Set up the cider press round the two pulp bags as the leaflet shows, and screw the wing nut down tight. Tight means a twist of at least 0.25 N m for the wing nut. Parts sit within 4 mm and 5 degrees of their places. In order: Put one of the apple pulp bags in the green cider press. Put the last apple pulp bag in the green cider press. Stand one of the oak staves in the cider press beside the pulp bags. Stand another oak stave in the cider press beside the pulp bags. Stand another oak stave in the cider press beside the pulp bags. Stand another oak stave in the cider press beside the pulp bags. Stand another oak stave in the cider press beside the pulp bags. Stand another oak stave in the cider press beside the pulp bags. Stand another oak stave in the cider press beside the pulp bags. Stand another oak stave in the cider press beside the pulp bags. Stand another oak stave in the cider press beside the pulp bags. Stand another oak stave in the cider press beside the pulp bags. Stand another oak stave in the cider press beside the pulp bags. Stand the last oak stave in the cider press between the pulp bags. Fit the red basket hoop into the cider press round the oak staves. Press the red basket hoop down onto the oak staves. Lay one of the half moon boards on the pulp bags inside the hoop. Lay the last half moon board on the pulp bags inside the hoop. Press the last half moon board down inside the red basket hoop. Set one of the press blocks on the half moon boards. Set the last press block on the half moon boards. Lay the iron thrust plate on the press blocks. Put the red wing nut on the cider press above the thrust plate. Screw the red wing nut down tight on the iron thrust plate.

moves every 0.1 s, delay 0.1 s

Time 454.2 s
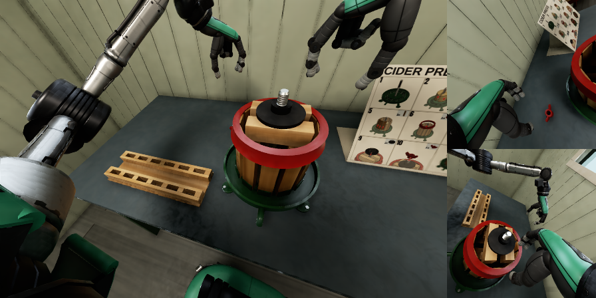C548 R547530314496600506430493571061t515509624i524584626m506585626r490540566l479539560e611526238 L501547373500600500414500449058t515490624i524417625m506417625r490460566l479461560e424537313

R523506497504498505500 L504513507500483500500
R522507497504498504500 L503512506500484500500
R521509497504499504500 L503513505500484500500
R519511497503499504500 L503515506501484500500
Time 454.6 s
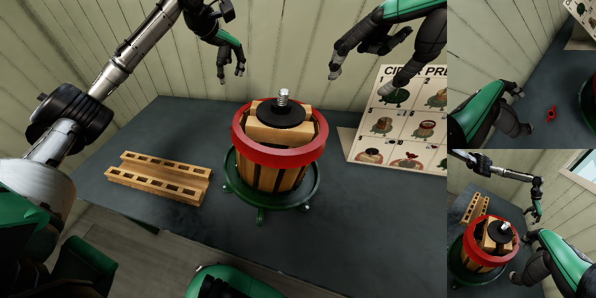C548 R557532313489599512429484569061t515509624i524584626m506585626r490540566l479539560e615532229 L503552376500600499430499429058t515490624i524417625m506417625r490460566l479461560e424538313

R518513498503499504500 L504518506501484500500
R516515499503499504500 L504523504500485500500
R515517499503499504500 L504528502500487500500
R515518499503499503500e504508482 L504534500500489500500
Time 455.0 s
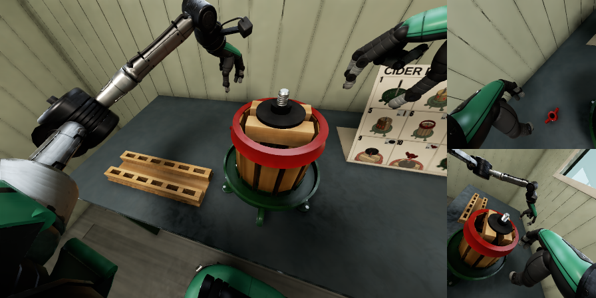C548 R565539312482597517429475566061t515509624i524584626m506585626r490540566l479539560e619539220 L505562378500600500451500413058t515490624i524417625m506417625r490460566l479461560e425542313

R514517499503499503500 L503538500500489500500
R510513499 L503542501500489500500
R507509500501500501500 L504544501500489500500e504514498
R503503500501500501500 L504543501500489500500
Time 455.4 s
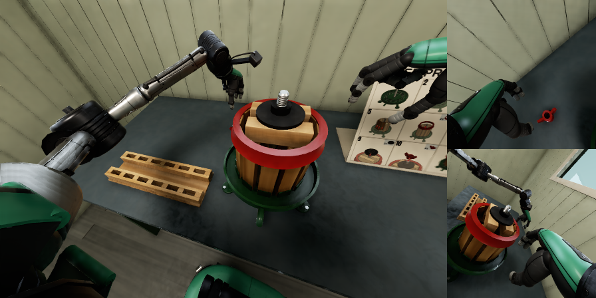C548 R570546312478595520430470564061t515509624i524584626m506585626r490540566l479539560e620541215 L506578379500600499465500406058t515490624i524417625m506417625r490460566l479461560e426548313

L504539501501491500500
L503530500501493500500
L501518500500495500500
L500508500
